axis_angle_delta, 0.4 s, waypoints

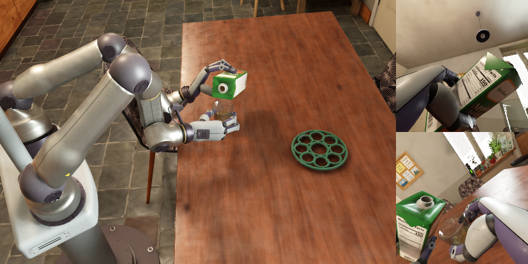R 597 -183 891, 80 53 -29, 55 -84 0, 55, tips 17 12 137, 25 83 138, 6 83 138, -11 28 71. L 679 -101 942, 76 -64 -9, -36 -31 -88, 62, tips 16 -8 137, 26 -87 138, 5 -88 137, -15 -88 134. Camera 128 -947 1697, 31 65 -70, 86 -50 -8

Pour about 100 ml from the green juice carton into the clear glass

right position: 0.0 0.0 0.1; gripper: 4.0; thumb: 0.3 3.3 -0.6; index: -0.1 -1.7 -0.3; middle: 0.0 -1.8 -0.6; ring: 0.0 0.0 0.1
left position: 0.2 0.2 0.1; rotation: 0.61 -0.79 0.00 3.3; gripper: 4.7; thumb: 0.3 -3.9 -0.7; index: -0.2 1.8 -0.3; middle: 0.0 0.9 -0.2; ring: 0.0 0.4 0.0
